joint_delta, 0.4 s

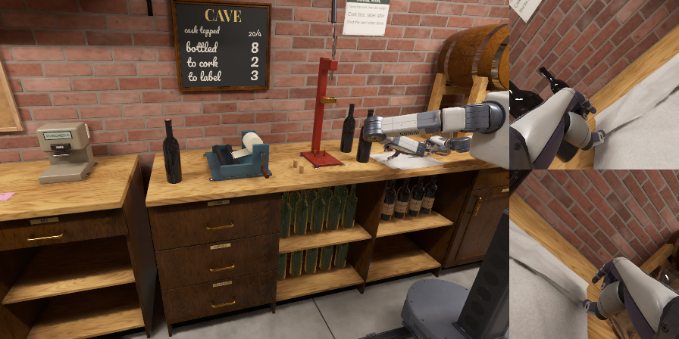R joints 65 43 -105 120 -19 -81 98, 550 -130 948, 60 -8 -79, 80 9 60, 23, tips 15 20 124, 15 73 126, 7 43 74, -9 40 66, -22 39 59. L joints 71 45 -113 123 -19 -84 107, 538 154 947, 60 6 -80, -80 2 -60, 23, tips 15 -20 124, 15 -73 125, 7 -44 74, -10 -40 66, -22 -39 60. Torso joints 759. Base. Camera -735 1271 1480, 89 -23 -39, -24 -97 1

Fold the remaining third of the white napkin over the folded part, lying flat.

R537542540588669488454501t500500500i500500500m500499500r500500500l500500500 L558549519593663508459501t500501500i499499500m500500500r500500500l500500500 T498
